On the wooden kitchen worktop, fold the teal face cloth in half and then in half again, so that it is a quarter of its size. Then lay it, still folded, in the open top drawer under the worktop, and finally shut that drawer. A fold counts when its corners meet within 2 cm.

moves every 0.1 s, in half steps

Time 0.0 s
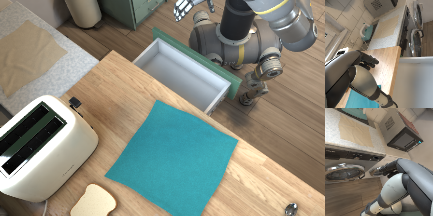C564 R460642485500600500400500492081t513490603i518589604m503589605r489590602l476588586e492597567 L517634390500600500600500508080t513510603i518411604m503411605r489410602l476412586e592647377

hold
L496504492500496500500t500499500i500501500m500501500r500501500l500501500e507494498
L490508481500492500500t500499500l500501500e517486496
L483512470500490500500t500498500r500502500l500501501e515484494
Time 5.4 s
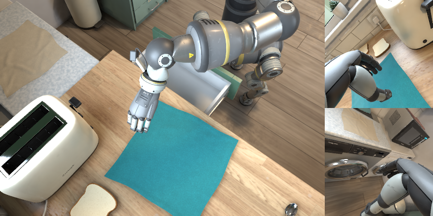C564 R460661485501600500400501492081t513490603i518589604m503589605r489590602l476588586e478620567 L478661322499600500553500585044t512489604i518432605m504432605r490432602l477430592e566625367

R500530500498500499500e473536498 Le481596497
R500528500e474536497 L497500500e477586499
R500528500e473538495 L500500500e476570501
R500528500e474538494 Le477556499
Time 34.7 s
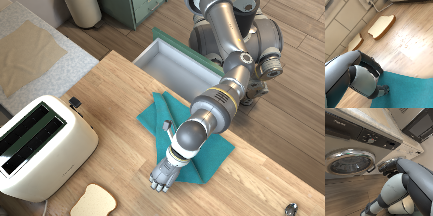C564 R460697485500600500400500492081t513490603i518589604m503589605r489590602l476588586e447665556 L490693288499600498571502570026t513480604i518441605m504441605r490440602l477439592e552668366

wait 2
Lt500501501
hold
L500502500
L500504500
hold
L500506500
hold
Lt501500500
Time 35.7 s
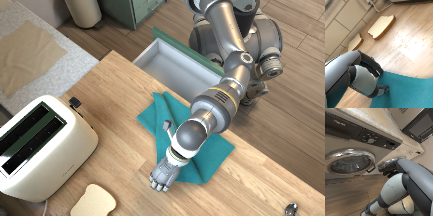C564 R460697485500600500400500492081t513490603i518589604m503589605r489590602l476588586e447665556 L490693288499600498571502570025t512479605i518441605m504441605r490440602l477439592e552668366

L501506498t501497499i500501500r500503500l500503500
Lt501499500r499500500l499500500
Lt500498500i500503500m500503500r500503500l500503500
L502504501t501492498i500504499m500502499r500505500l500505500
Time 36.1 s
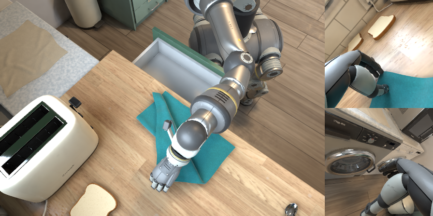C564 R460697485500600500400500492081t513490603i518589604m503589605r489590602l476588586e447665556 L490693288499600498571502570023t512478604i518443605m504443605r489443602l477441592e552668366

Lt502480494i500510498m500505499
L501506498t504471488i499515495m500507498r500504500l500504500
Lt504472485i499516494m500508497l500503500
Lt502482491m500507498r500503500l500503500
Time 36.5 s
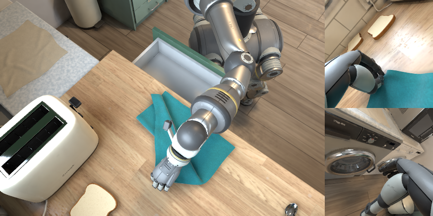C564 R460697485500600500400500492081t513490603i518589604m503589605r489590602l476588586e447665556 L490694288499600498571503570000t514458598i517449604m504450602r490448602l477446592e553668366

L500504500t502491496i500510496m500503499r500503500l500503500
L500506500t501498500i500508498m500500501r500503500l500503500
Lt500501502i500506499r500503500l500503500
Lt500504503i500503500m500499502
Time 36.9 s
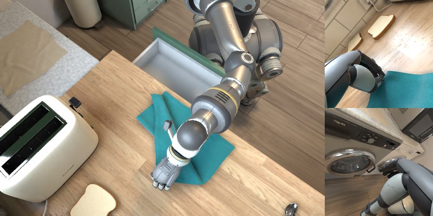C564 R460697485500600500400500492081t513490603i518589604m503589605r489590602l476588586e447665556 L490694288498600498571503570000t513459600i517452604m504451603r490451602l477450592e553668366

Lt500505503r500503500l500502500
Lt500506502l500502500
Lt500506502i500500501m500498501r500501500l500501500
L503506500t500506502i500499501r500498500l500499500
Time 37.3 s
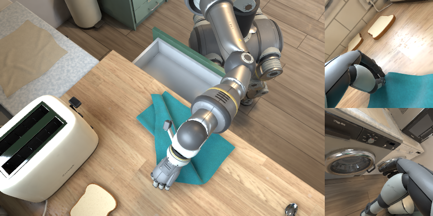C564 R460697485500600500400500492081t513490603i518589604m503589605r489590602l476588586e447665556 L490694288498600498571503570000t513464602i517452604m504451604r490453602l477452592e553668366

Lt499508502i500497501r500496500l500496500
Lt499506502i500498501m500498501r500498500l500498500
L502508501
Lt500495499i500503499m500500501r500504500l500504500
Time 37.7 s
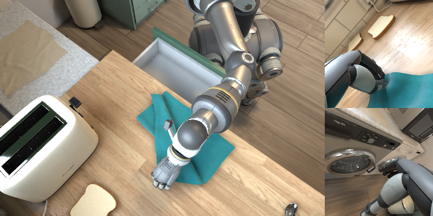C564 R460697485500600500400500492081t513490603i518589604m503589605r489590602l476588586e447665556 L491694288498600497571503570004t513467603i517451605m504450604r490451602l477449592e553668366

L503506500t502487495i500507497m500503499
Lt502483493i500510496m500504498
Lt503478488i499512495m500506498
Lt503481489i499512495m500505498
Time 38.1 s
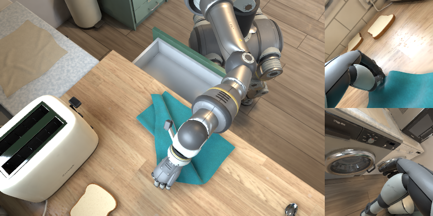C564 R460697485500600500400500492081t513490603i518589604m503589605r489590602l476588586e447665556 L491694288498600498571503570000t513456599i517455603m503454603r490454602l477453592e554668366

L502506501t505477483i499517491m500507497r500501500l500501500
Lt506475481i500518490m501508496r500502500l500502500
L500500500500500500500t500512505i501496502m500497502
L498500499t501509506i500498503m500500503r500505500l500505500
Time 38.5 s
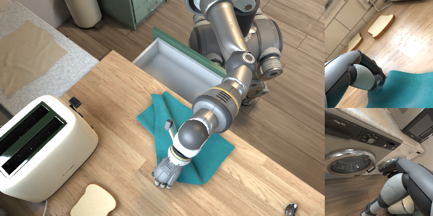C564 R460697485500600500400500492081t513490603i518589604m503589605r489590602l476588586e447665556 L491694288498600498571503570000t512457600i517455604m504454603r489456602l477455592e554668366

Lt500507505r500505500l500505500
Lt500503503i500502501m500503501r500505500l500505500
Lt500500502i500504500m500504501
Lt501501502i500503500m500501500r500498500l499500500
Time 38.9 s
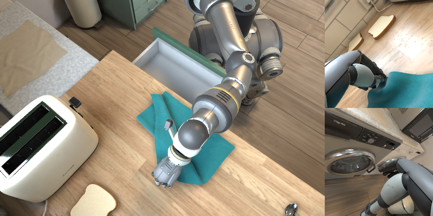C564 R460697485500600500400500492081t513490603i518589604m503589605r489590602l476588586e447665556 L491693288498600497571503570000t512459604i518456606m503457606r489461602l477460592e554668366

L500496500t501511501i500496500m500496500r500491500l500492500
L503486500i500495500m500498499r500495500l499494500
L502478501t501510500i500498499m500500499r500497500
L500474503t500502500i500500499m500502500l500499500
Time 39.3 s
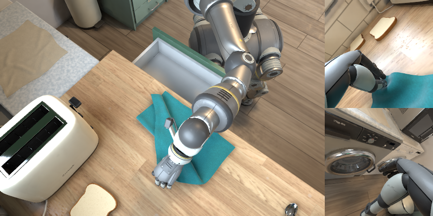C564 R460697485500600500400500492081t513490603i518589604m503589605r489590602l476588586e447665556 L491690288498600498571503570001t513469605i517457606m503455605r489455602l476454592e553668366

L503478505499500502500t500501500i500496500m500498500r500497500l500496500
L506484508t500499500i500495500m500499500r500498500l501498500
L509488508499500502500t500502500i500493500m500496500r500495500l500496500
L508492506499500502500t500501500m500498500r500498500
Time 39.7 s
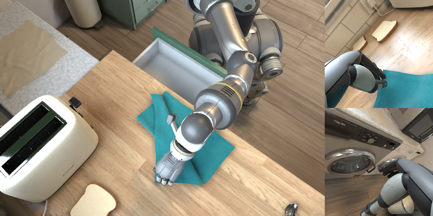C564 R460697485500600500400500492081t513490603i518589604m503589605r489590602l476588586e447665556 L492687290497600497571504570002t513469605i517455606m503453605r489453602l477451592e555668366

L506496505m500497500r500498500
L506498505m501500500r500501500
L503498505t500503500i500497500m500497500r500497500l500497500
L502498504t500501500i500498500m500499500r500499500l500499500
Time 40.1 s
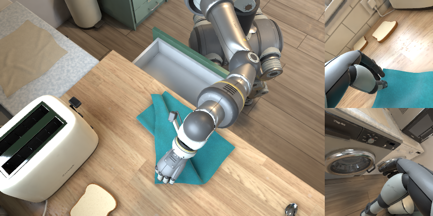C564 R460697485500600500400500492081t513490603i518589604m503589605r489590602l476588586e447665556 L494686291497600496571505570008t513471605i517450605m503450605r489450602l477448592e557669367

Lt500504500i500497500m500496500r500496500l500497500
Lt500506500i500494500m500494500r500494500l500494500
Lt500509500i500491500m500491500r500491500l500492500
Lt500511500i500489500m500489500r500490500l500491500
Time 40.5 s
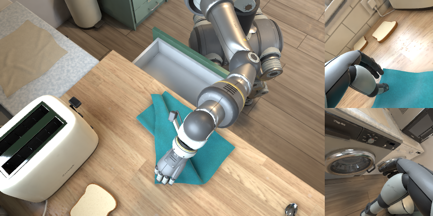C564 R460697485500600500400500492081t513490603i518589604m503589605r489590602l476588586e447665556 L494686291497600497571505570022t513478605i517443605m503443605r489443602l477441592e557669367

Lt500511500i500489500m500489500r500489500l500489500
Lt500512500i500489500m500489500r500488500l500488500
Lt500509500i500491500m500491500r500491500l501492500
Lr500494500l500495499
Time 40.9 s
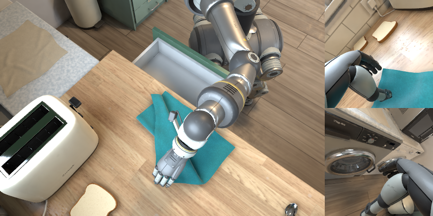C564 R460697485500600500400500492081t513490603i518589604m503589605r489590602l476588586e447665556 L494686291497600497571505570048t512491605i517430605m503430605r489430602l477428592e557669367

hold
hold
hold
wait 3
L500504497503500500500
